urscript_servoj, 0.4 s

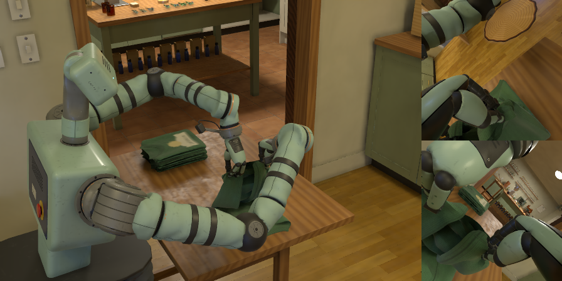R joints 68 31 -20 78 119 -101 -12, 583 -56 171, 2 27 -96, 7 96 27, 0, tips 10 33 104, 18 39 104, 4 42 105. L joints 109 34 -77 89 126 -83 20, 473 -52 171, -5 31 -95, -14 94 32, 0, tips 12 -27 105, 18 -38 104, 3 -40 106. Torso joints 188. Base. Camera -127 -1112 903, 40 79 -45, 88 -47 -5
servoj([1.1933, 0.5375, -0.3414, 1.3541, 2.0778, -1.7567, -0.2175]) # right
rq_move(255) # right
set_thumb([0.010, 0.033, 0.104]) # right
set_index([0.018, 0.039, 0.104]) # right
set_middle([0.004, 0.042, 0.105]) # right
servoj([1.8940, 0.5901, -1.3503, 1.5523, 2.1988, -1.4464, 0.3496]) # left
rq_move(255) # left
set_thumb([0.012, -0.027, 0.105]) # left
set_index([0.018, -0.038, 0.104]) # left
set_middle([0.003, -0.040, 0.106]) # left
set_torso([0.188])
set_base([0.000, 0.000, 0.0000])

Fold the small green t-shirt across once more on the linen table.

servoj([1.1129, 0.5635, -0.2927, 1.3308, 2.1331, -1.7711, -0.3275]) # right
set_thumb([0.018, 0.069, 0.082]) # right
set_index([0.014, 0.015, 0.090]) # right
set_middle([0.004, 0.028, 0.097]) # right
servoj([1.9104, 0.4377, -1.3984, 1.4119, 2.1834, -1.4728, 0.3650]) # left
set_thumb([0.018, -0.068, 0.082]) # left
set_index([0.014, -0.015, 0.089]) # left
set_middle([0.005, -0.025, 0.097]) # left
set_base([0.000, 0.000, -0.0004])
